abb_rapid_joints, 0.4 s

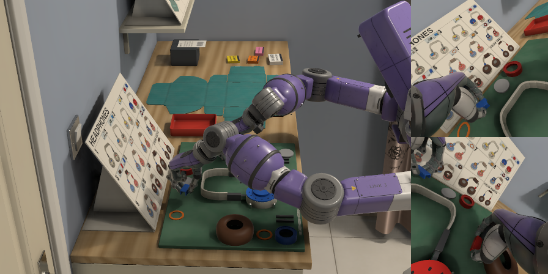R joints 122 34 -80 98 53 -96 73, 607 -135 33, -1 -9 -100, 96 -28 2, 31, tips 15 23 125, 24 69 125, 6 69 125, -10 43 56. L joints 117 17 -64 58 61 -70 16, 724 62 50, 5 -1 -100, -94 35 -5, 13, tips 16 -34 124, 23 -63 125, 6 -61 125, -10 -42 56. Torso joints 359. Base. Camera 537 1467 988, 8 -87 -48, -100 -8 -3
T_ROB_R: MoveAbsJ [121.9,34.2,-79.8,97.9,53.3,-96.0,73.2], vmax, fine, tool0;
T_ROB_R: g_MoveTo 31.1;
T_ROB_R: Set_thumb [15.1,22.5,124.5];
T_ROB_R: Set_index [23.5,68.8,125.4];
T_ROB_R: Set_middle [5.9,68.6,124.9];
T_ROB_R: Set_ring [-10.2,42.8,56.0];
T_ROB_L: MoveAbsJ [117.2,17.0,-63.9,57.7,61.3,-70.1,16.5], vmax, fine, tool0;
T_ROB_L: g_MoveTo 13.3;
T_ROB_L: Set_thumb [15.7,-33.8,123.8];
T_ROB_L: Set_index [23.0,-62.8,124.9];
T_ROB_L: Set_middle [6.0,-61.4,125.0];
T_ROB_L: Set_ring [-9.8,-42.3,56.3];
Set_torso [358.8];
Set_base [0.0,0.0,0.0];

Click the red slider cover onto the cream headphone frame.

T_ROB_R: MoveAbsJ [121.8,34.2,-79.7,97.6,53.4,-95.0,71.7], vmax, fine, tool0;
T_ROB_R: g_MoveTo 16.6;
T_ROB_R: Set_thumb [16.2,37.9,120.8];
T_ROB_R: Set_index [22.7,61.2,123.6];
T_ROB_R: Set_middle [6.3,61.4,122.4];
T_ROB_R: Set_ring [-10.2,42.4,56.1];
T_ROB_L: MoveAbsJ [116.5,19.2,-62.2,60.9,65.6,-70.8,9.5], vmax, fine, tool0;
T_ROB_L: g_MoveTo 0.0;
T_ROB_L: Set_thumb [16.3,-47.2,119.7];
T_ROB_L: Set_index [22.6,-57.4,123.8];
T_ROB_L: Set_middle [5.6,-54.7,122.4];
T_ROB_L: Set_ring [-9.8,-42.0,57.0];
Set_base [0.0,0.1,0.0];
